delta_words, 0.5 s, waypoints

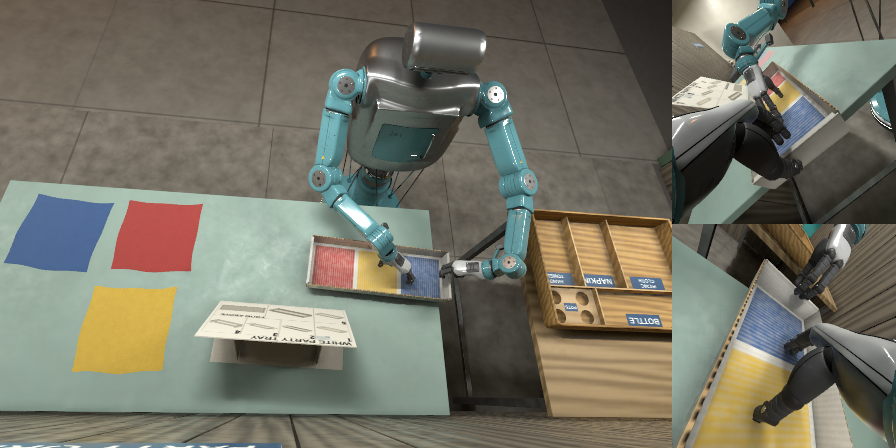R 373 1261 408, -1 100 -7, 90 -2 -44, 96, tips 16 -9 122, 21 105 124, 4 106 125. L 565 1212 392, -10 99 1, 99 10 -8, 37, tips 15 -21 124, 21 -73 125, 4 -72 125. Base. Camera 2076, 11 90 42, 99 -13 0

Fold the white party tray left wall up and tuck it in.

R left 4 down 17 away 4 tipaway 2 tipleft 2t501501500i500500500m501496502 L down 26 near 2 tipaway 0t500500500i500500500m500500500 B500500500
